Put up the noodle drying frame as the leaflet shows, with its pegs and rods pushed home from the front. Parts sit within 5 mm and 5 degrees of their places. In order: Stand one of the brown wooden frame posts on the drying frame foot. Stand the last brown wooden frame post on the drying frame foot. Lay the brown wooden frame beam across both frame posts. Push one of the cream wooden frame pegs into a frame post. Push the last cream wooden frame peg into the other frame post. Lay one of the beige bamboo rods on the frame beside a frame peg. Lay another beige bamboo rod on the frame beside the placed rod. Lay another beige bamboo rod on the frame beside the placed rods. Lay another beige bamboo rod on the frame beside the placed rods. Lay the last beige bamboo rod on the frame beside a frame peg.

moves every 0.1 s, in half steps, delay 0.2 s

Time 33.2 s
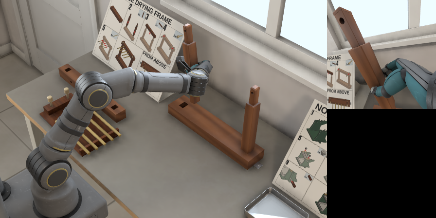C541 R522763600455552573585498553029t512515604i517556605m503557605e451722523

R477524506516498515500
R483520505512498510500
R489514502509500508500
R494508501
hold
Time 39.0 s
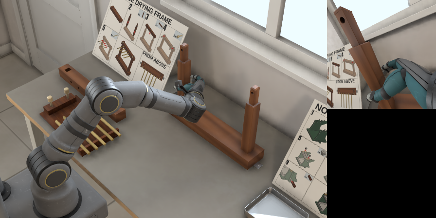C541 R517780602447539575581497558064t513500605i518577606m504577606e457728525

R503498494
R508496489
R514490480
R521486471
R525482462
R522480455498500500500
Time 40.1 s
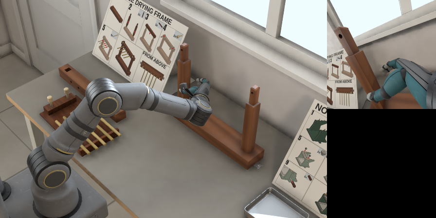C541 R520776591448542575581497558063t513501605i518577605m504578606e455724520

R421486440482498485500
R417490449480498484500
R415494465480498484500
R408498490477498482500
R404502516475498479500
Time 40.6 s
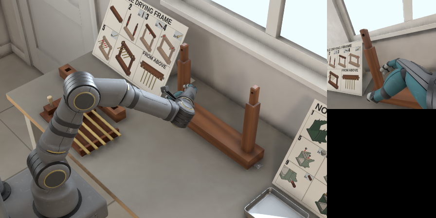C541 R506773579454555569581495558063t513501605i518577605m504578606e439713512

R400506542473498479500
R398508560471498479500
R398508572472498477500
R398508576472498477500
R398508576472498477500
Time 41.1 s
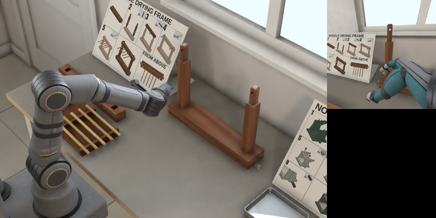C541 R486775585462572558580495560063t513501605i518577605m504578606e423708506

R400510574472498477500
R407508571473498477500
R414506566477498478500
R418504563479498480500
R419506559481500481500
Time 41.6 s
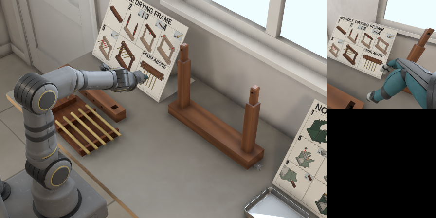C541 R466778599474588541578494562063t513501605i518577605m504578606e417708505

R421506559481500481500
R418506563479500480500
R414506566477500478500
R413508568477500478500
R418514565477500478500
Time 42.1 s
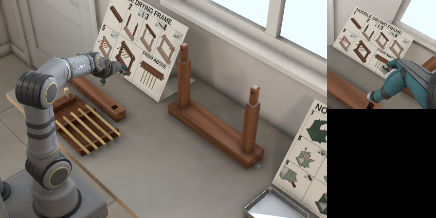C541 R449779611486595526576494564063t513501605i518577605m504578606e420708511

R430526555481500481500
R441540547485500483500
R455550539488500488500
R464558534490500490500
R471556529489500492500
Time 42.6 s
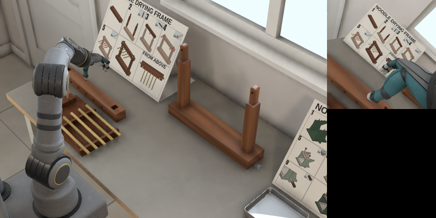C541 R434784623499599512575493565063t513501605i518577605m504578606e425713526

R477550527491500492500
R482538521
R489528514497500495500
R493518507
hold
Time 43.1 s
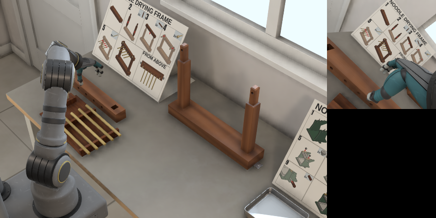C541 R429795628505600505575493566063t513501605i518577605m504578606e426719537

hold
R502500500
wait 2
R502502498
R502506498
R502512498
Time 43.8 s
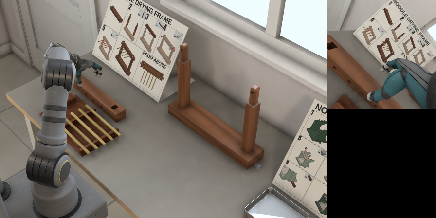C541 R428796629506600505575492566063t513501605i518577605m504578606e425720538

R500518500
R500524502
R500528502
R502532500
R504532499
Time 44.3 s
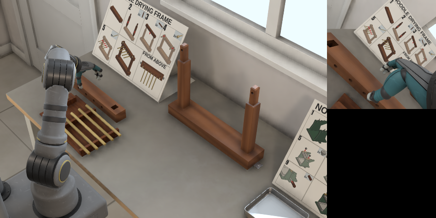C541 R428800630506600505575493566063t513501605i518577605m504578606e426721540

R506530499
R504526499e508512512
R502520498
R500516498
R502508498
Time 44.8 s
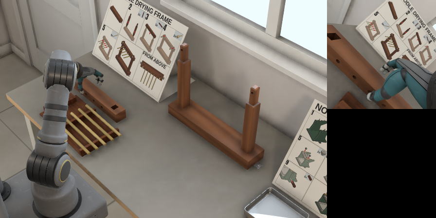C541 R428806630506600505575492566063t513501605i518577605m504578606e426723542

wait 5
R502498500
hold
hold
R502498498
hold
hold
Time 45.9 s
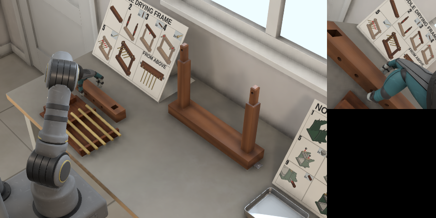C541 R429807630506600505575492566063t513501605i518577605m504578606e427724543

Rt500504500i500494500m499495500
hold
Rt500504500i500494500m500495500
Rt500504500i500494500m500495500
Rt500504500i500495500m500495500
Rt500504500i500495500m500495500
Rt500504500i500495500m500495500
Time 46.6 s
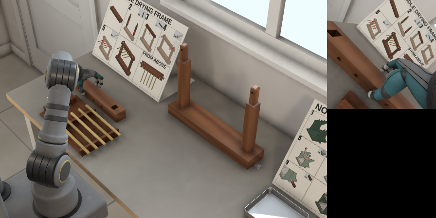C541 R429807630506600505575492566050t513506605i518569605m503571606e427724542

Rt500504500i500495500m500495500
Rt500504500i500495500m500494500
Rt500499500i500501500m500494500
Rt500504500i500498500m500499500
Rt500513498i500492498m500497498
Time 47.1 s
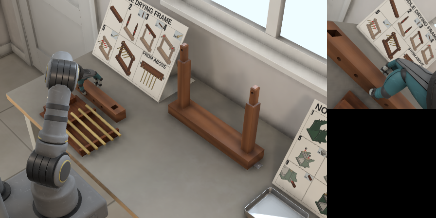C541 R429807630506600505575492566041t513510605i518564605m503564606e427724542

Rt501522496i500487497m500494497
Rt501523496i500486497m500492498
Rt501523495i499485497m500491498
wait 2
R502496498i500485497
R502486498e500486500
R502468498e500470500
R502448500e500454500
R502432500e501444496
R502428500e499440496
